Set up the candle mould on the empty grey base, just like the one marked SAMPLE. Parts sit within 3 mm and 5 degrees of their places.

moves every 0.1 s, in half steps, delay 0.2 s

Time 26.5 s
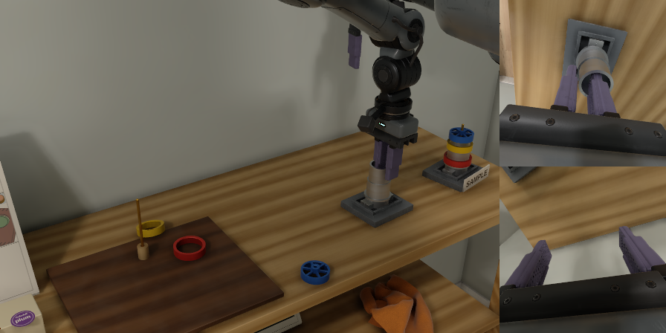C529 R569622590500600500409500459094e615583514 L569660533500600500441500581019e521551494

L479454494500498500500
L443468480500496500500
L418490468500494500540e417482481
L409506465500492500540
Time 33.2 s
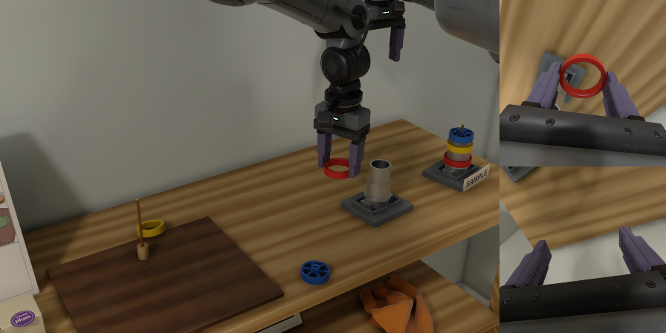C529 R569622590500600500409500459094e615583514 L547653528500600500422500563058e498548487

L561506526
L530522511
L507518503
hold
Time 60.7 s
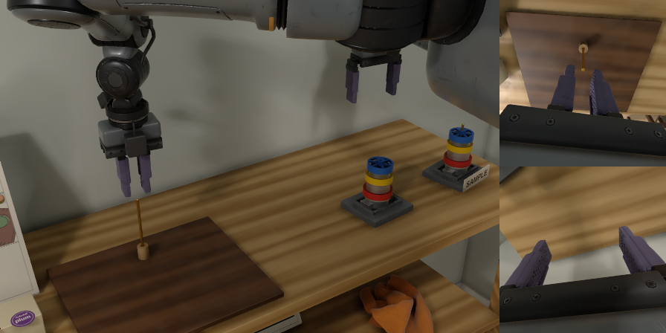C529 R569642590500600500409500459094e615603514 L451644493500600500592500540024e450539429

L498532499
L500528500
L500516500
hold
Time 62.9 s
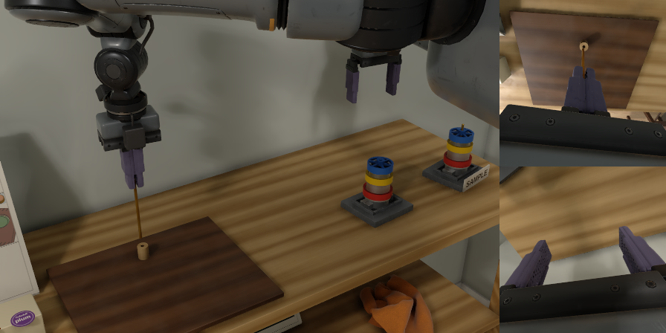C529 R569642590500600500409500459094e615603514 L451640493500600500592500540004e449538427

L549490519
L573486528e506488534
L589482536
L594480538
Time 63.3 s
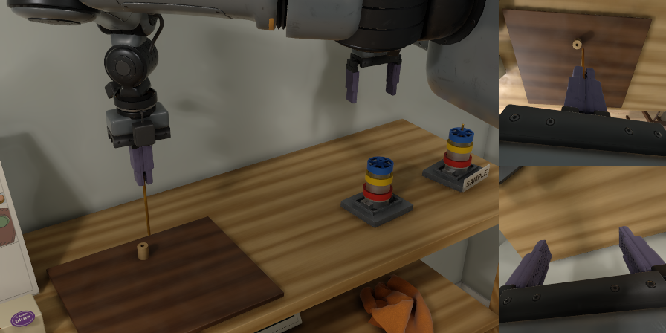C529 R569642590500600500409500459094e615603514 L457639495500600500592501540004e450538429

L597482537
L598484535
L595482537
L595482537e529488569
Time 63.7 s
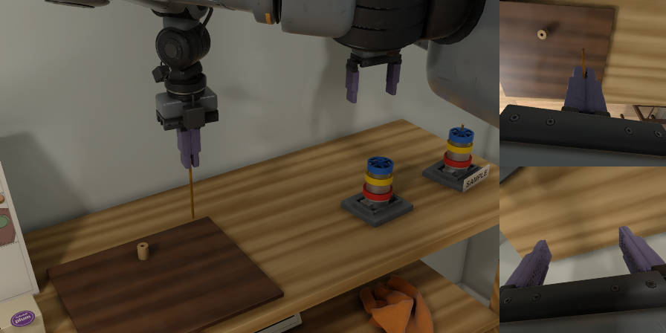C529 R569642590500600500409500459094e615603514 L477635503499600500592501540004e453536441

L597482537
L596480539e540480573
L595482537501500498500e547472572
L595482537e551478569
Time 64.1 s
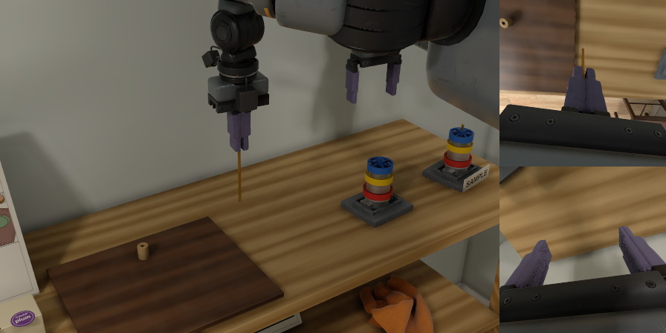C529 R569642590500600500409500459094e615603514 L499631511499600500592501540004e459534457

L595482537e557486569
L597480537e568472569
L594480538e572472564
L593482536e572486558
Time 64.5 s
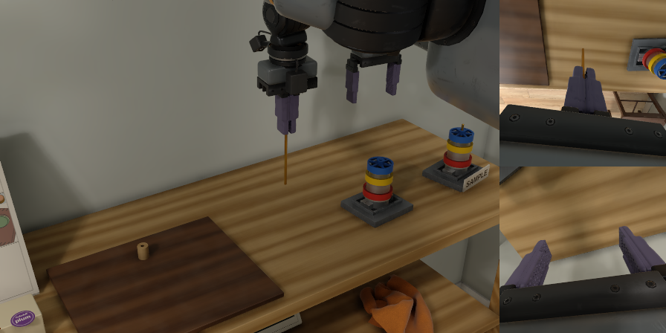C529 R569642590500600500409500459094e615603514 L520627519500600500592500540004e471529473

L595482537
L597482537
L595482537e588476545
L593484536e592474540
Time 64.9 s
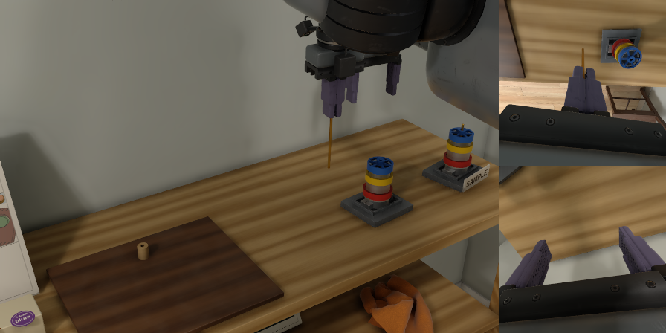C529 R569642590500600500409500459094e615603514 L542623527500600500592500540004e488526486

L587490536e584490532
L560508523
L528522511
L507518503501500498500
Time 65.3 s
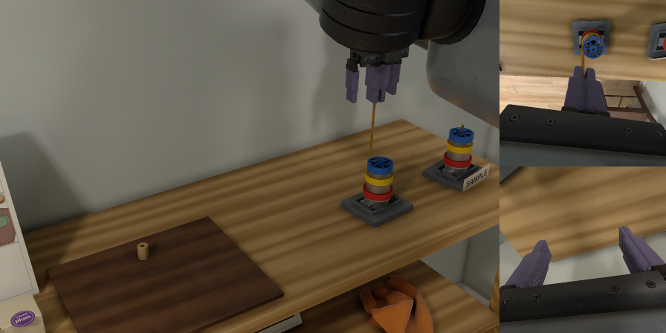C529 R569642590500600500409500459094e615603514 L562620535500600500592500540004e507522495

hold
hold
hold
L500506500
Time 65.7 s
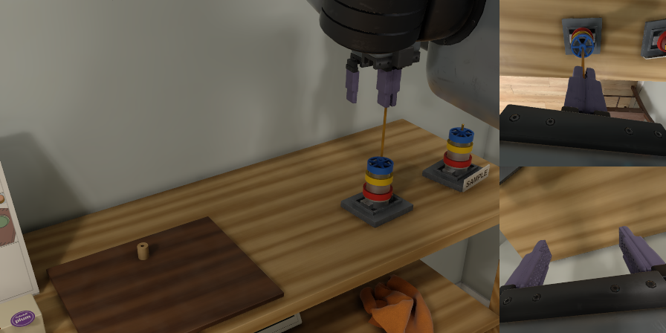C529 R569642590500600500409500459094e615603514 L566623536501600500592499540004e511525496

L498510499
L498510499
L497508501
L500508500
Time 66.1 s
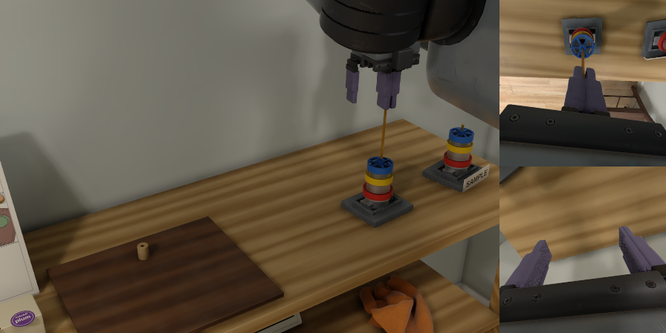C529 R569642590500600500409500459094e615603514 L566624536501600500592499540004e511525496

L500508500
L500506500
hold
hold
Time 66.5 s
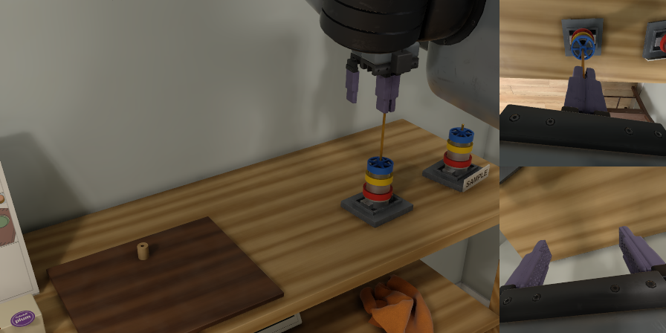C529 R569642590500600500409500459094e615603514 L566626536501600500592499540004e511526497

L500520500
L500542500
L503554499
L501558498
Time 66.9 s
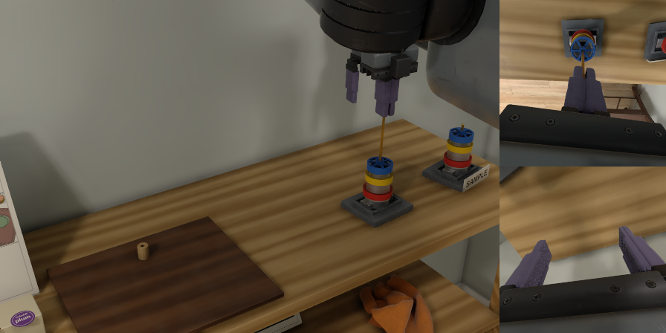C529 R569642590500600500409500459094e615603514 L566629536501600500592500540004e511528497

L500560500
L500558500
L500548500
L500536500
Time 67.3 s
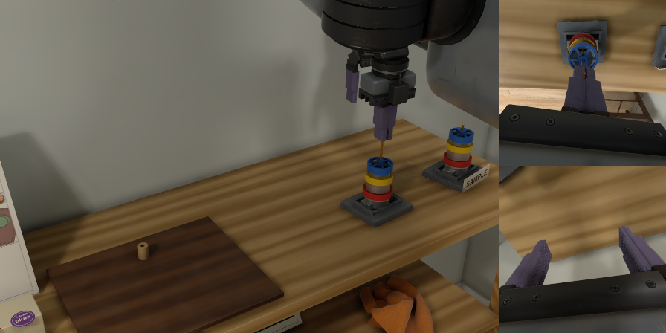C529 R569642590500600500409500459094e615603514 L566642536501600500592500540004e513536498

L500526500
L500520500
L500516500
L500514500
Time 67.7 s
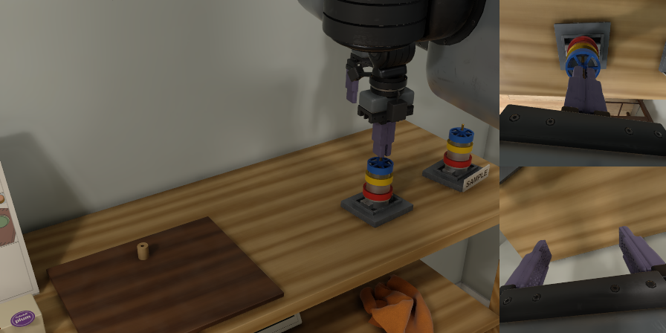C529 R569642590500600500409500459094e615603514 L566650536501600500592499540004e514542499

L500510500
hold
hold
L500500500500500500518
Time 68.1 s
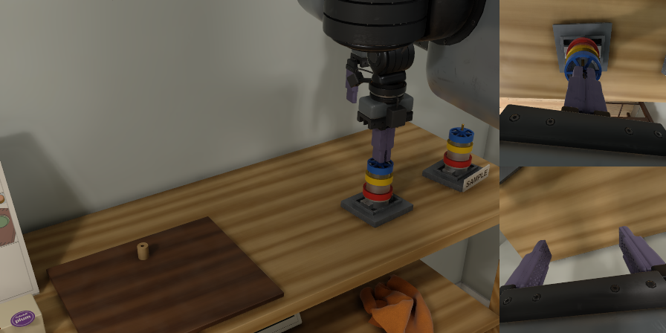C529 R569642590500600500409500459094e615603514 L566653536501600500592499540004e515544499

hold
hold
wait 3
L500486500
L501464498
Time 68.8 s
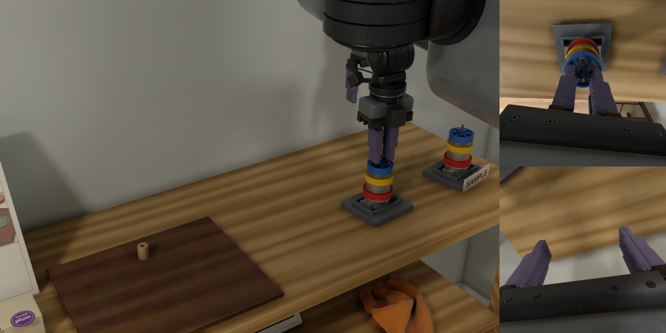C529 R569642590500600500409500459094e615603514 L566653536501600500592499540022e515544499

L503442493500500500540
L506424483500500500540e487444495
L508424479499500502540
L509438482497500501540
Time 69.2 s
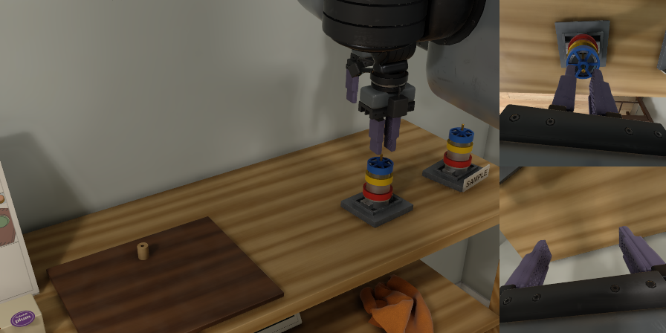C529 R569642590500600500409500459094e615603514 L566645535501600500592499540022e513539498

L507462488498500499540
L502484494500500500537
hold
hold
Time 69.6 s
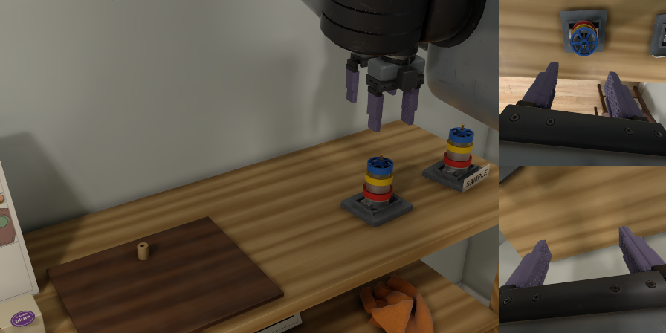C529 R569642590500600500409500459094e615603514 L568632531500600500592500540072e511530497

hold
hold
hold
hold
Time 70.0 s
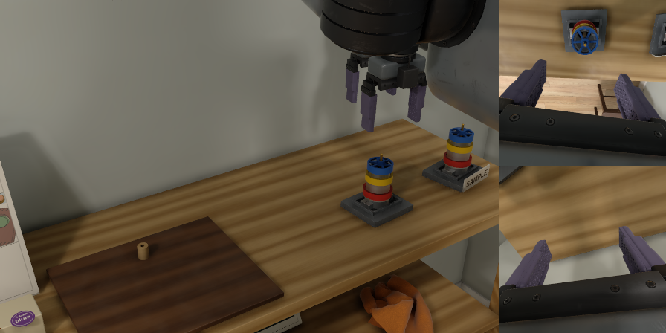C529 R569642590500600500409500459094e615603514 L568631531500600500592500540094e511530497

hold
hold
hold
hold
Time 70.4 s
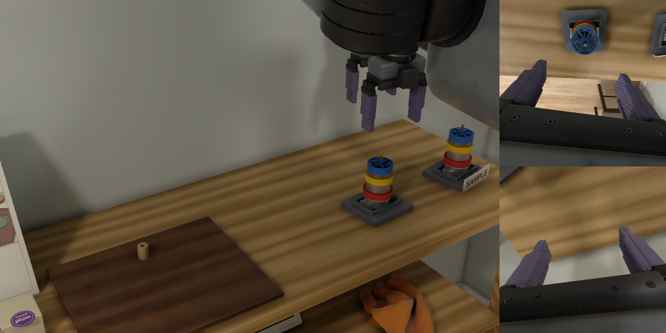C529 R569642590500600500409500459094e615603514 L568631531500600500592500540094e511530497

hold
